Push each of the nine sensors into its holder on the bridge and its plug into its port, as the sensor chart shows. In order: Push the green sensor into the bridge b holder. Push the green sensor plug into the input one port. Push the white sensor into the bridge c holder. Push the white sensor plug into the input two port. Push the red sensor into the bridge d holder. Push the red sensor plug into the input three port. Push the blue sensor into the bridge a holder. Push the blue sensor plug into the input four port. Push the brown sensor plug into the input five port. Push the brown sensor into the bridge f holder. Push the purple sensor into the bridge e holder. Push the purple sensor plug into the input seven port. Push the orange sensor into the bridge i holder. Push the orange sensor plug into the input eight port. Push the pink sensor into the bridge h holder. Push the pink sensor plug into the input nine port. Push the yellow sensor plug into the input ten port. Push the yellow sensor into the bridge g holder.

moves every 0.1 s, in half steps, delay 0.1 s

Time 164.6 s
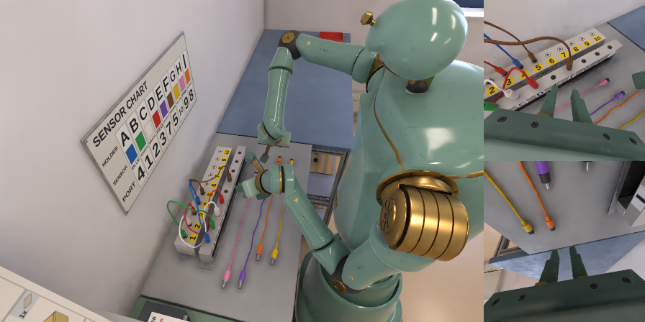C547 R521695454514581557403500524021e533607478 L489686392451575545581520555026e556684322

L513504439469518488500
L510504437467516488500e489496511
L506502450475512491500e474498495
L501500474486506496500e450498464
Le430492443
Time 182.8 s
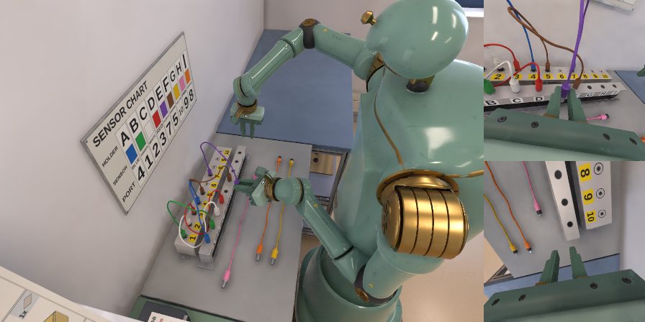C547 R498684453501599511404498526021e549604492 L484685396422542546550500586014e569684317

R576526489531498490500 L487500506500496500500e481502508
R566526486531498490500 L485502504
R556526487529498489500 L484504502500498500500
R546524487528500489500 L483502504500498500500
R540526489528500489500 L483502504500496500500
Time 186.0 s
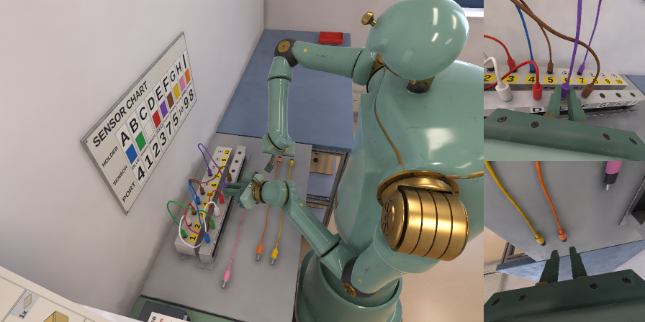C547 R525701448514581557403500524021e529611473 L474693399419541543547499588014e562684319

L500520502
L498522502e493500495
L498500502498500498500
hold
hold
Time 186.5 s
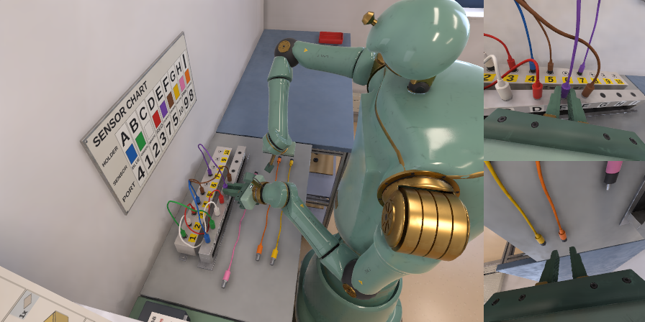C547 R525701448514581557403500524021e529611473 L474693399419540543547500588014e562685319

hold
hold
hold
L498498502498500498500
L498496502
hold
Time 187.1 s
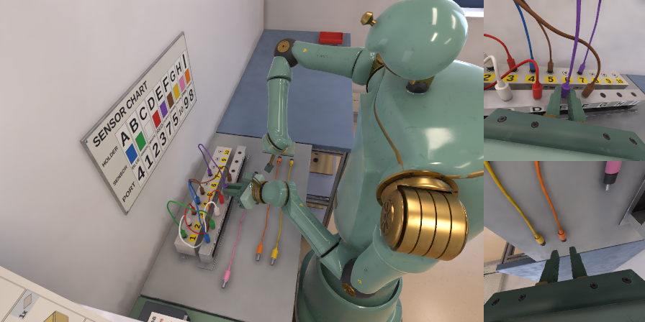C547 R525701448514581557403500524021e529611473 L474693399420542543547500588014e562684320

hold
hold
L500496502502500500514
L500496502502500500512
hold
hold
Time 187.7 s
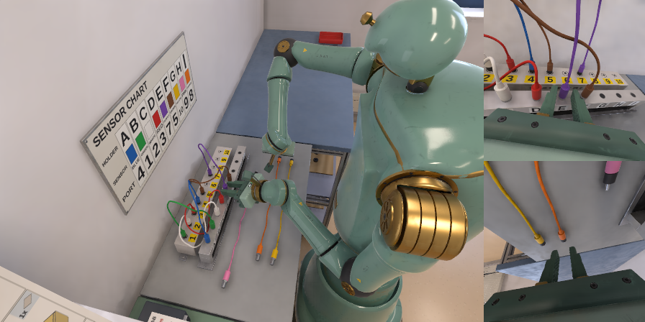C547 R525701448514581557403500524021e529611473 L474692399420541543547499588026e562684320

L502496498
L506492497
L510490497
L513488495498502500500
L513488495
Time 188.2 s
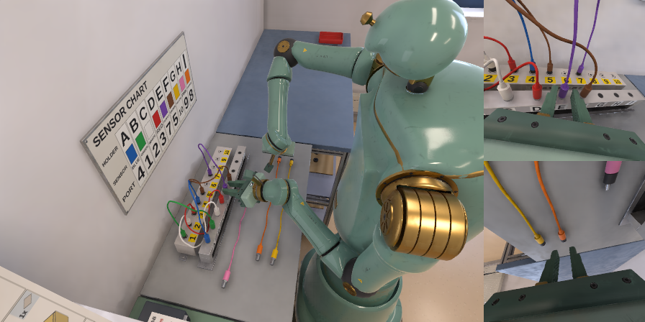C547 R525701448514581557403500524021e529611473 L476690398420542543547500588026e563684319

L513488494498502500500
L515488492494502497500
L517488492492504497500
L517490490488508497500
L518492488485510494500
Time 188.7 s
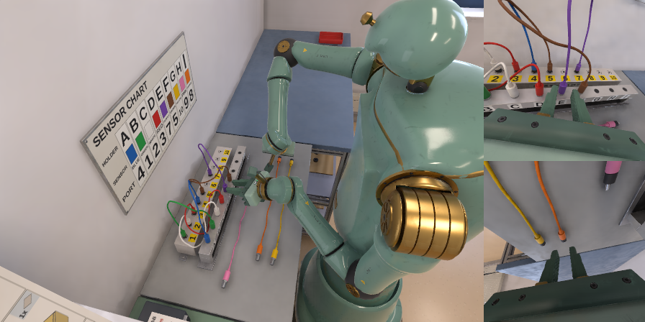C547 R525701448514581557403500524021e529611473 L480687396422546543551504586026e564685318

L516494488483512492500
L518496488479514491500
L518498484475516489500
L517500480475516489500
L515502474473516489500
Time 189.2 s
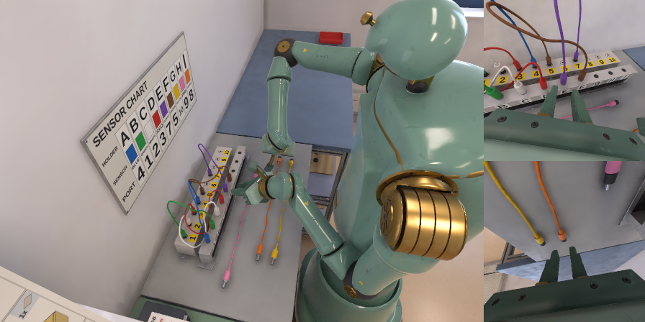C547 R525701448514581557403500524021e529611473 L484687392433560543562515577026e562685318

L516502468471518488500
L514502465471518486500
L513502461471518486500e489498511
L513504459471518488500
L515504458471518488500e485498510
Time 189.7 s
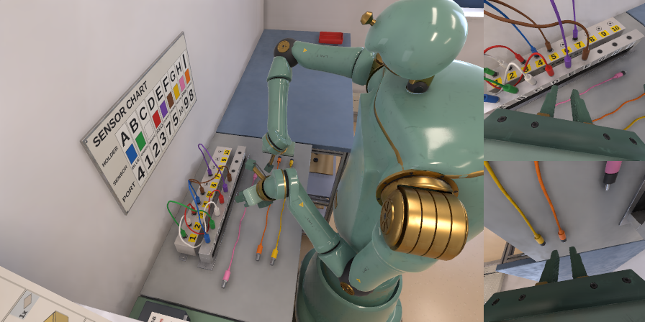C547 R525701448514581557403500524021e529611473 L488687383447577535576525560026e560684321

L512502467477514489500e468500494
Le444498465
L500502496496502498500e428492447
Le421486440
Le417478439
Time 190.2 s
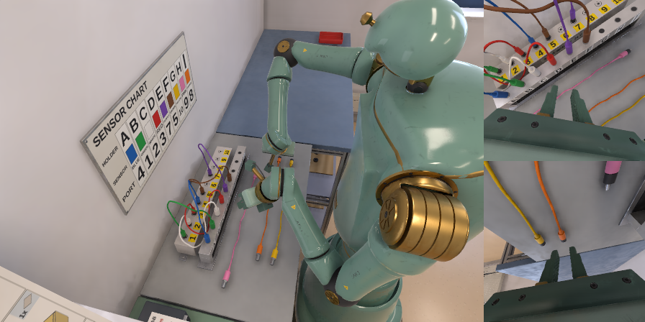C547 R525701448514581557403500524021e529611473 L490688379453583530581528551026e546683311

Le416470443
Le414462447
Le415454453
Le414448459
Le418440466
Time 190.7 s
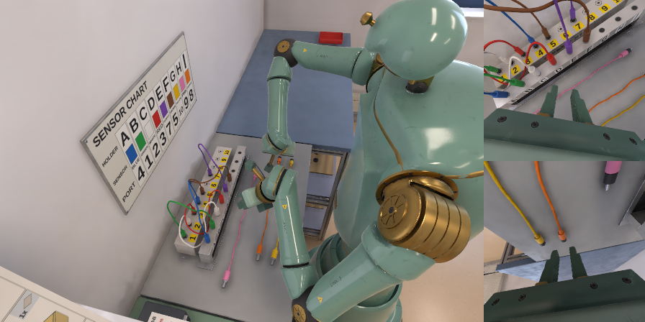C547 R525701448514581557403500524021e529611473 L490688379452583530581528552026e524673298

Le421434472
Le426430477
Le429426483
Le432422492
Le440422499
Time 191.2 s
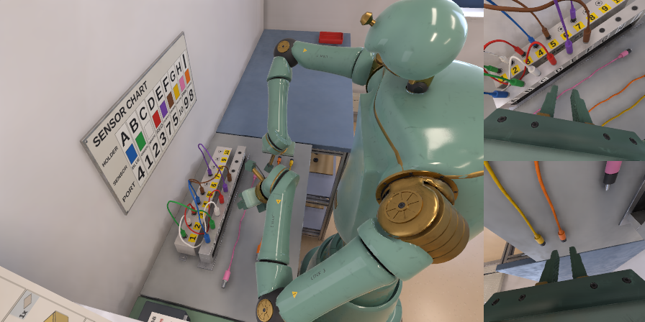C547 R525701448514581557403500524021e529611473 L490688379452583530581528552026e505655292

L503498494496502498496e450424500
L507502479485510492500
L512504465475516487500
L513504459471518486500
L513504461469520486500
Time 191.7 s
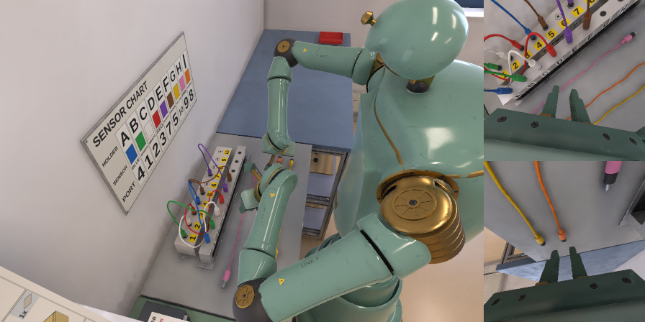C547 R525701448514581557403500524021e529611473 L491689373461590521587529540022e497641291

L513504463469520486500
L512506467469520488500
L512506469469520488500
L511508473471518486500
L511508475471518486500
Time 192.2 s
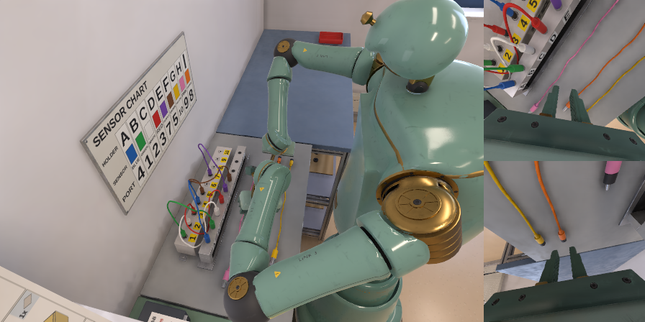C547 R525701448514581557403500524021e529611473 L494690364474597502595525516022e494635293

L511508475471518488500
L511508477471518488500
L509510479473518489500
L510512481475516489500
L508510481475516491500
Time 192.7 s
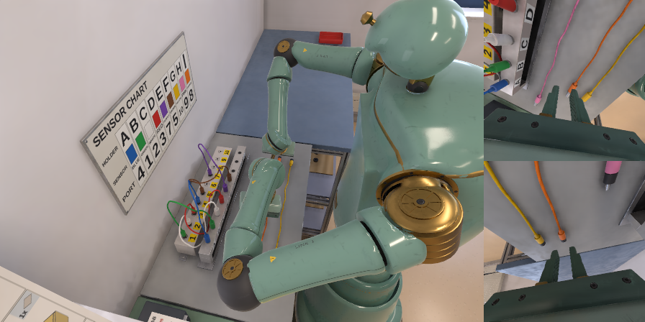C547 R525701448514581557403500524021e529611473 L497693359483597481599516495022e491632299

L508510481475516491500
L508510483479514491500
L508510485481512492500
L508510487485510494500
L508510487489508495500
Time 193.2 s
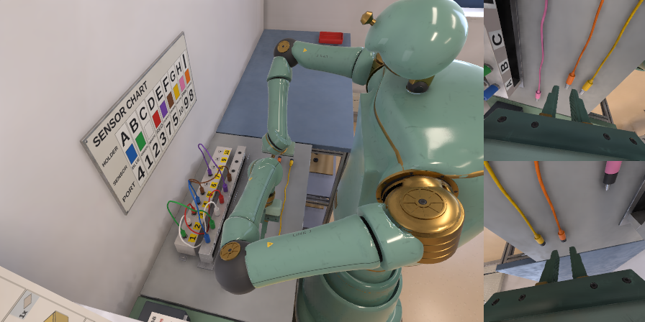C547 R525701448514581557403500524021e529611473 L499696354487593465598506480022e490630305

L505510489490506497500
L505510489492502497500
L503510490496502498500
L503510492498502498500
L505508493498502500500
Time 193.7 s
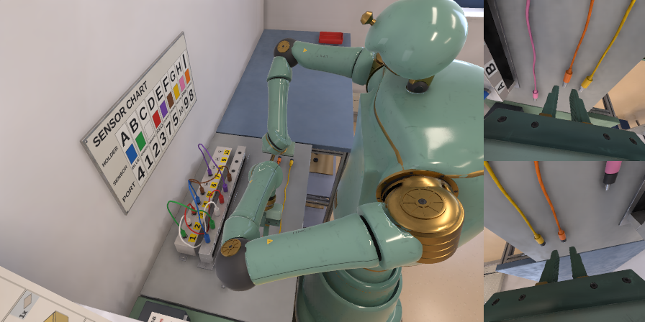C547 R525701448514581557403500524021e529611473 L500699352489591460597502477022e490632305

hold
hold
L500500500
hold
L500500500500500500504
R502504500 L500504500
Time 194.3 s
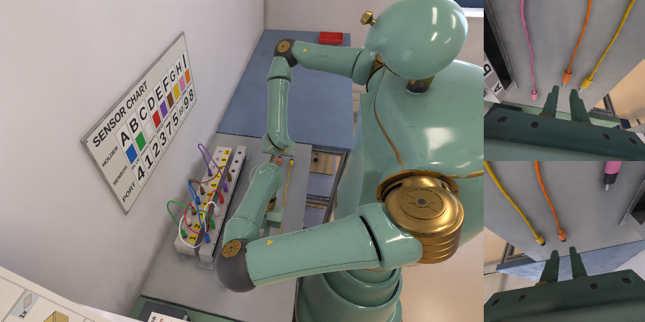C547 R525701448514581557403500524021e529611473 L500700351488591460597502476026e491632305

R500510500 L500510500500500500497
R500516500e502520502 L502516500
R500520500 L502520498
R500524500e507532505 L502524498
R500524500 L502524500
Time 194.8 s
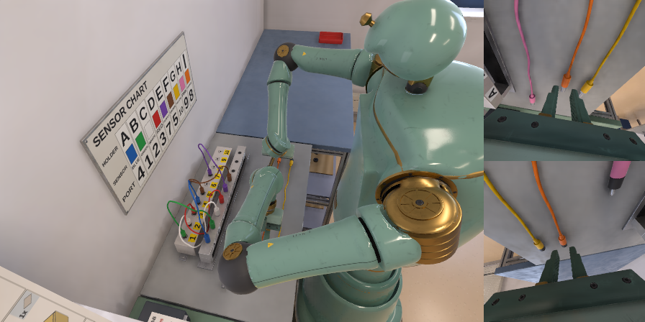C547 R525706448514581557403500524021e530616473 L500705351489591460597502476023e492636305

R502524502 L504522500
R500520500 L502520500
R500516500 L500516500
R500510500e504514500 L500512500
hold
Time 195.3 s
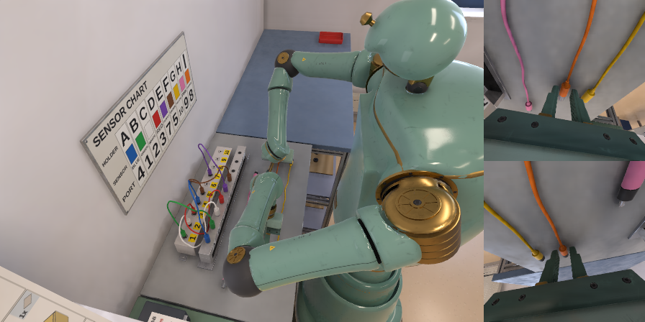C547 R525711449514581557403500524021e530621473 L500710351488591460597502476023e493639305

hold
R500498500500500500479 L500498500500498500477
hold
L500500500500500500500
hold
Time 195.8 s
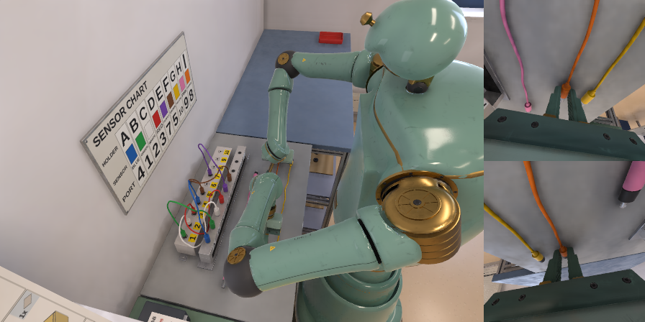C547 R525711449514581557403500524012e531622473 L500710351489591460597502477014e493639305

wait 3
Le496488503
Le489476511
L502498500e489472511
R500494500 L502494502502500500500
R500490498496500502500 L502490504504500498500
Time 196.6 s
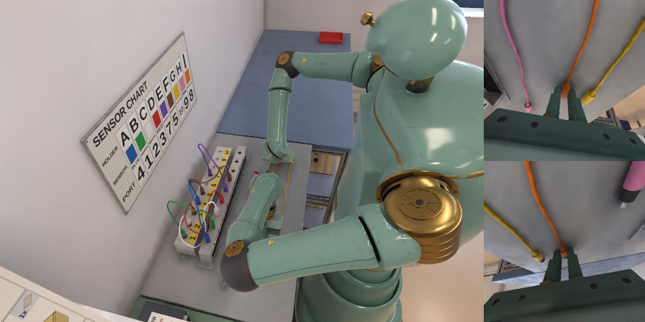C547 R525711449514581557403500524012e531621473 L500710351489591460597502477014e491635307

R502488498494500501500 L502488504506500499500
R502490500492500503500 L501488506508500497500
R502490500485500504500 L503488508513500495500
R502490498481500504500 L505490509519500494500
R500488500477500505500 L505490511525500495500
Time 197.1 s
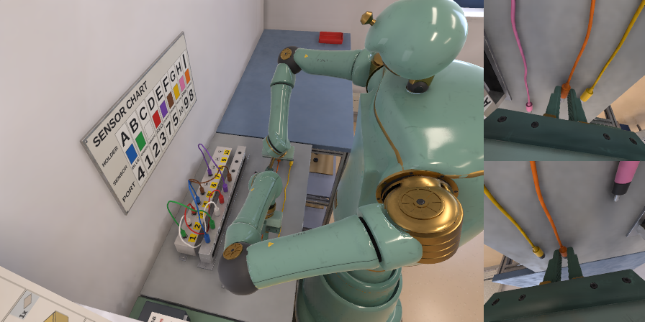C547 R525708449512586549403500524012e536619479 L501707353491594468597501477014e492634302

R500488500471500507500 L505490513529500493500
R502490498467500508500 L506490515531500492500
R502490498467500508500 L506490515533500492500
R500490498469500508500 L506490515533500492500
R498488498467500508500 L504488517533500492500
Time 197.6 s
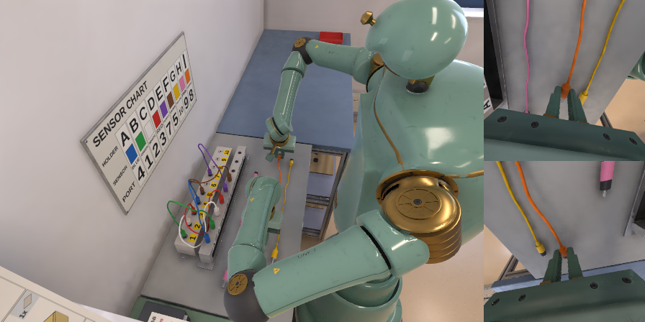C547 R525705448507597524403501524012e551618493 L502704357497600494597501477014e496638287

R498486498467500510500 L504486521533500492500
R496486498467500510500 L505484525533500492500
R494486497465500508500 L505482527535500490500
R490484497465500508500 L500480530535500490500
R488482499465502510500 L500482534537498490500
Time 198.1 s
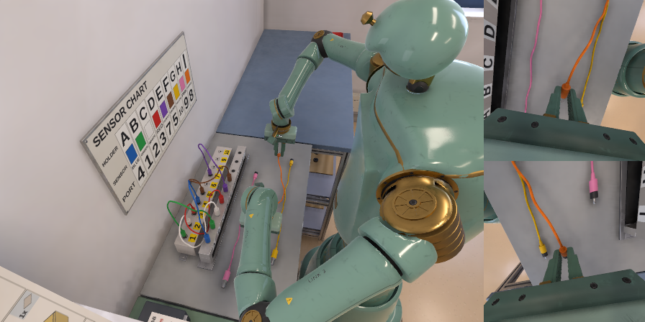C547 R523702447499600494403501523012e569617501 L503700363505597525597501477014e502640277

R488482499465502510500 L499482538537496492500
R486482498465500510500 L501482538535494492500
R484482498467500508500 L499482538533492494500
R484482500471502509500 L499482538529490493500
R480480502473502509500 L501482538529488495500
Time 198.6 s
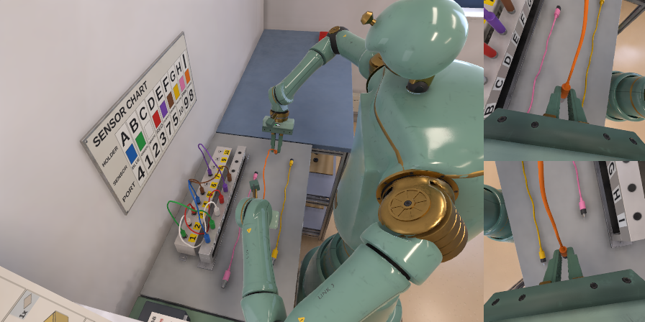C547 R519697446492593463403501524012e580616504 L502696373509584554598501482014e508644272

R478480501475500507500 L501484540527484497500
R471478503475500507500 L501484540527482497500
R463478504475502507500 L501484544527482497500
R459478505475502507500 L500484546526480499500
R455476505477502507500 L498484546524478499500
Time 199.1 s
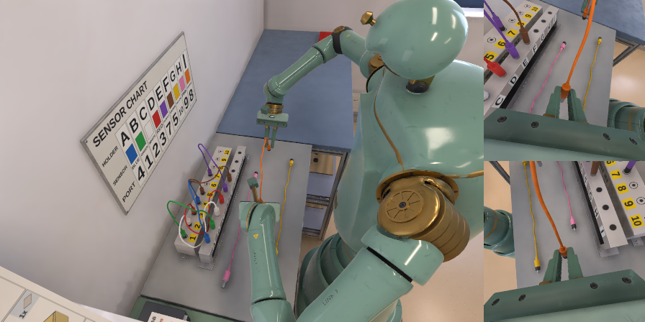C547 R511692447485581443403500525012e580618504 L502692384502568573600501497014e513652273

R453476506477502505500 L496482546524476501500
R451478508479502506500 L494484546522476501500
R449480508481502508500 L494484548522474503500
R449482508483504506500 L494488546520474502500
R451484508485504504500 L497490542516474504500
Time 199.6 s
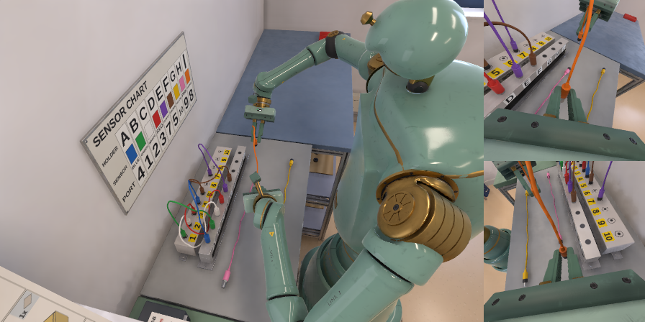C547 R498686448480567429404500526012e574621502 L501687396484552584598500519014e522665280

R453488506487502505500 L495490538512474503500
R453490506492502503500 L496492536510474503500
R457492505494502501500 L498494534506474503500
R462496501498502502500e473520487 L500496532504474502500
R461498493500502502500 L501496528502474500500
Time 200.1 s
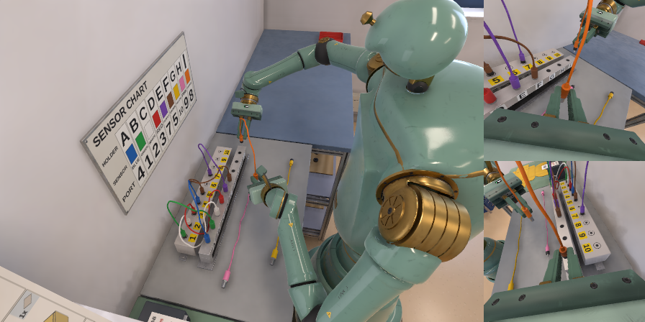C547 R486683450478560423404501528012e566626499 L499685406464543582591500540014e537678294

R458500485500504500500e468526480 L499496526500476500500
R452500478 L499496524500478500500
R453506472e463530471 L501496524500478500500
R454506468500502502500 L501498524500480500500
R460508465 L499498522500482502500
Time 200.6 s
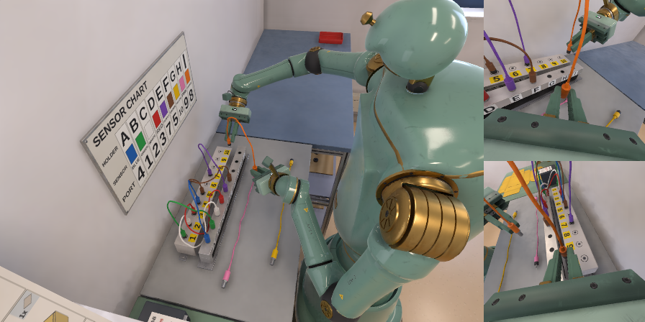C547 R474684445477560423405501530012e556632492 L499685413448543574581499558014e550684308

R464504465 L502496520502484502500
R470504468500502500500 L502496518500486500500
R477504471 L502498518500488500500
R483504476 L500498518500490500500
R486504480500502500500 L502498516500492500500
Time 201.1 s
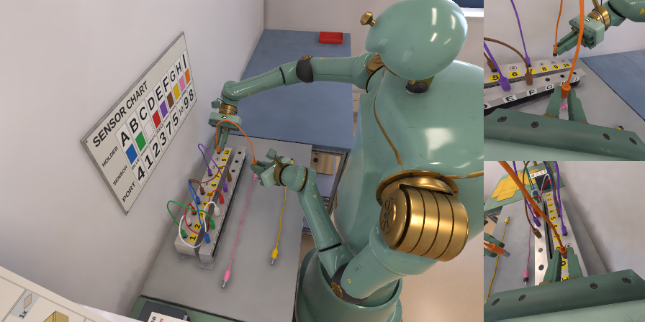C547 R466685436476559423405500531012e549635486 L499684418438542566573500569014e557684319

R490504483 L502498514500494500500
R492506485 L501498512
R494506485 L501498512502496500500
R494508485500500502500 L501498512e497498512
R494508485 L503498512500498500500e489498509
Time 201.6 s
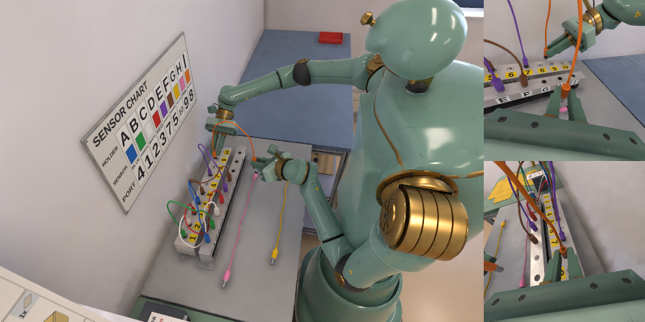C547 R463687432475559423405500531012e547636484 L499684422435542563569499572014e559684323

R495508489 L501498510e485498506
R497508490 L501498508500498500500e485498506
R497508490 L503498508
R499506492 L501500506e488498503
R500504496 L502500502
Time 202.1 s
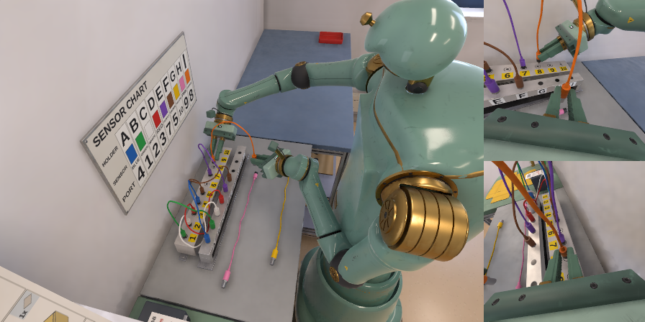C547 R462689429474559423405500531012e545638482 L499684425434542562568499573014e556683325

hold
hold
L500498500
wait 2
R500500500
R500504500
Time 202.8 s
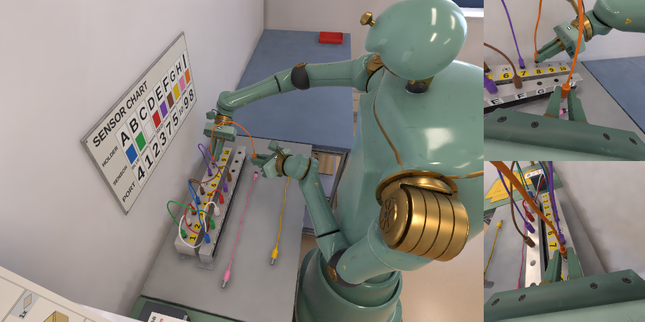C547 R462690429474559423405500532012e545638482 L499684425434542562568499573014e555683325

R500506498
R500506498
R498506500
R498506500
R500506500
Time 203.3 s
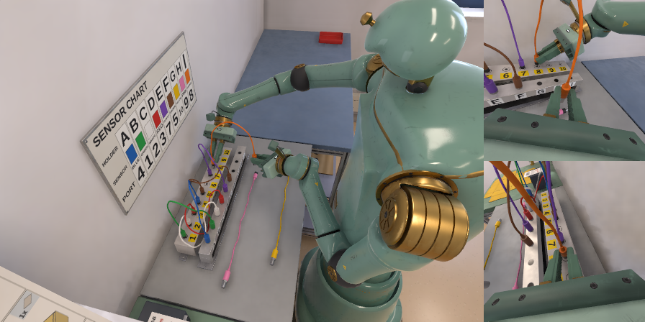C547 R461692429474559423405500531012e545639480 L499684425434542562568499573014e555683325

R502508500
R502510500
R500512502
R500512502
R500514502
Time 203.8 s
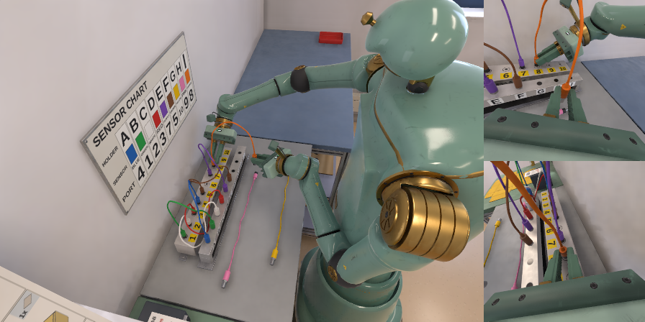C547 R462693429474558423405500531012e545640480 L499684425434542562568499573014e555683325

R500516500502502498500
R500518500
R500516500
R500518500
R500522500
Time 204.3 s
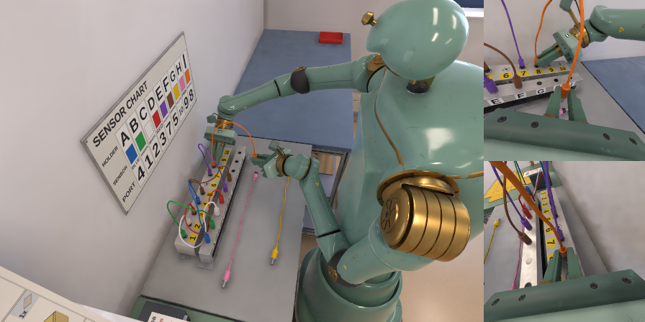C547 R462694429474557422405500532012e545641479 L499684425434542562568499573014e555683325

R498502500500500500500
R500502500502500498500
hold
hold
hold
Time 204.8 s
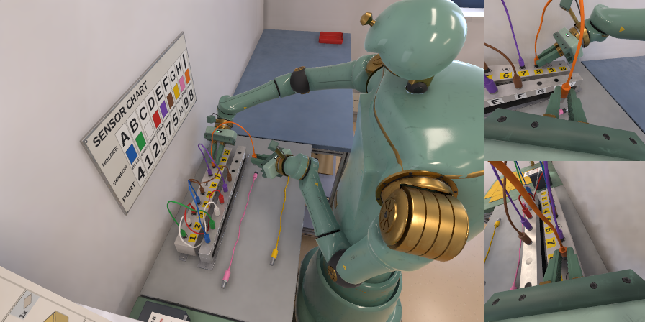C547 R462694429474558423405501532012e545641479 L499684425434542562568499573014e555683325

hold
R500498500502500500500
R500496500
hold
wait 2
R500496500500500500515
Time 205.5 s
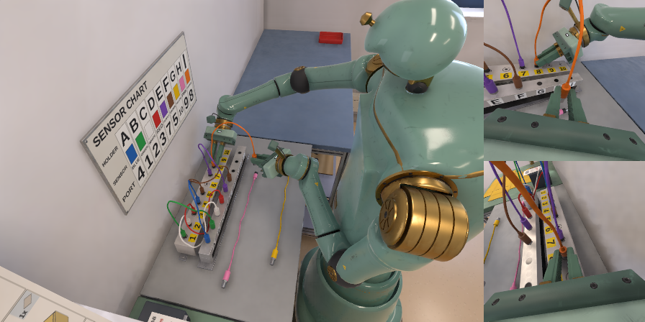C547 R462694429475559423405500532012e545640480 L499684425434542562568499573014e555683325

R500496500500500500512
R502498500
hold
R502496502
R503490504
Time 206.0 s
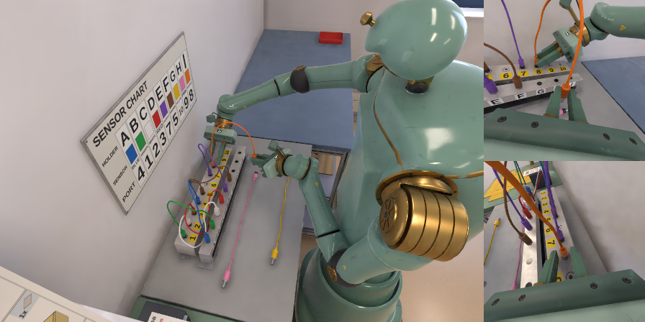C547 R462693429475559423405500532024e545640480 L499684425434542562568499573014e555683325

R505484509502500500500
R505482511
R505482513504500498500
R506482517508500497500
R509482521513500495500
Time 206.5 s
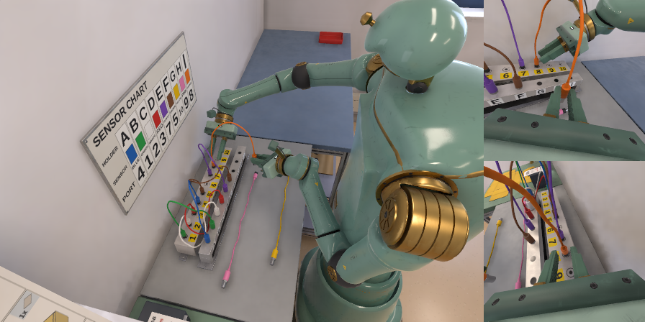C547 R463689432475562425405500532024e546637483 L499684425434542562568499573014e555683325

R511482526517500494500
R512482532521498494500
R515484540525498493500
R520486549527498491500
R523486557529498491500e508456519
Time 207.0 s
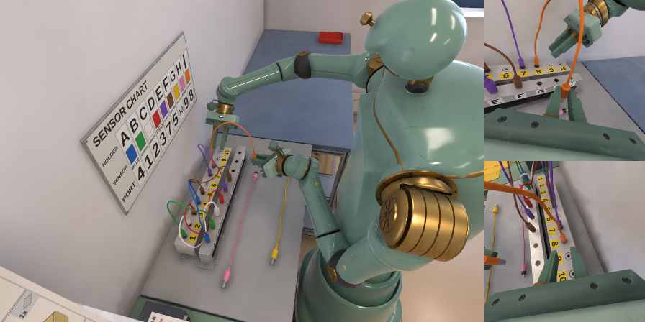C547 R466685442479577439405499531024e548628488 L499684425434542562568499573014e555683325

R526486564529498491500 L500500504
R530486568529498489500 L498500514e487498510
R534490569531498490500 L497498522e474496515
R536492569531498490500 L497500526e468492516
R538492565531498490497 L496498530
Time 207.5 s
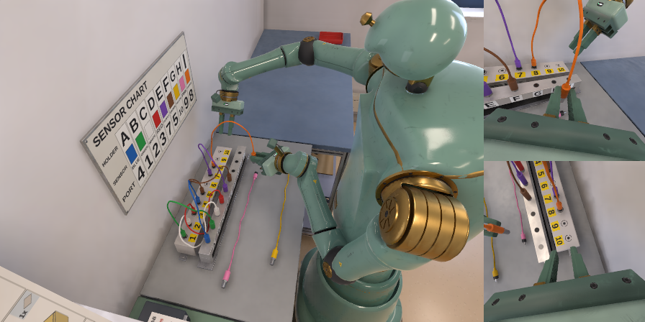C547 R474682460487592463404498529024e552618494 L498684429434542562568499573014e551682328

R537494557533498490500 L496498530e473488523
R538496551533498490500 L494498532e465486524
R541502543534498488500 L492498533e461484523
R548508536534498488500 L492500533e461482525
R556512533531498490500 L492500531
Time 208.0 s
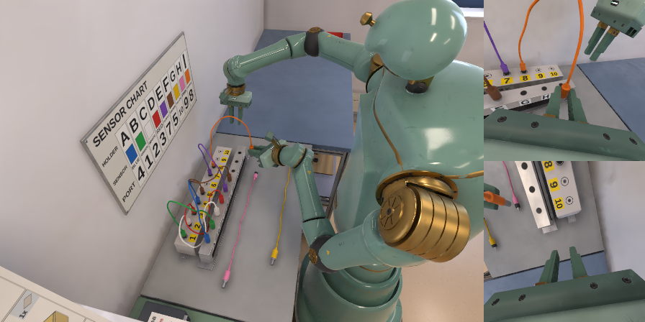C547 R484682473495599489404498528021e555614496 L497684437434542562568499573014e544679333

R563514530531498490500 L491502527e475484521
R567518526531498490500 L487502523
R562518520531498490500 L484502516e474484513
R559520515529500489500 L484502514e472484511
R553518510529500489500 L485502510
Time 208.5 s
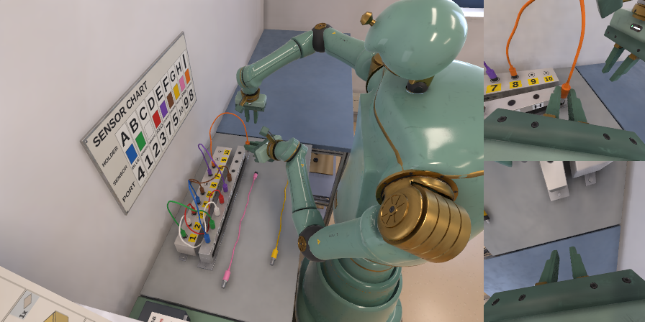C547 R501687481504598520403498526021e562611500 L493685443434542562568499573014e536674338

R550516506529498491500 L485502506
R544514503527498491500 L486502502
R540514503525498491500 L486502502
R536514502523498491500 L485502504
R534514500521500492500 L485502504
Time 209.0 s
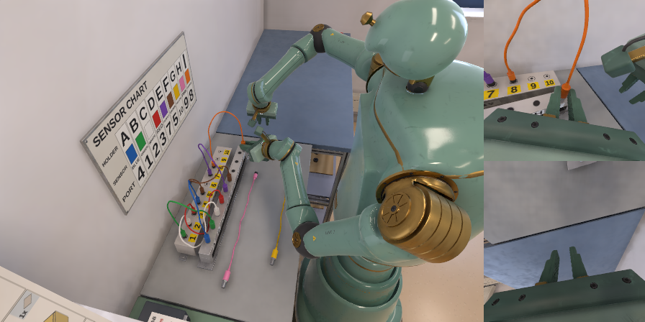C547 R513691483510590543403499524021e560612499 L488686445434542562568499573014e533672340

R530514500517500494500 L488502503
R527512497513500495500e487500494 L488502501
R523512497510500497500 L490504503e488494503
R518510498506500497500 L492504503
R514508498504500498500 L496502502
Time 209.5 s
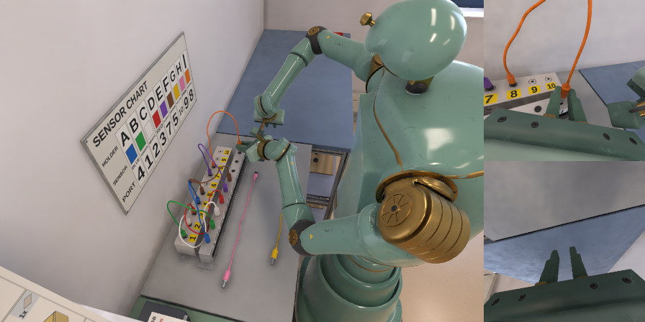C547 R519695482513584553403500524021e557613497 L485687446434542562568499573014e531671340

R508502497
hold
hold
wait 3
R500500500 L500500498
L500504498
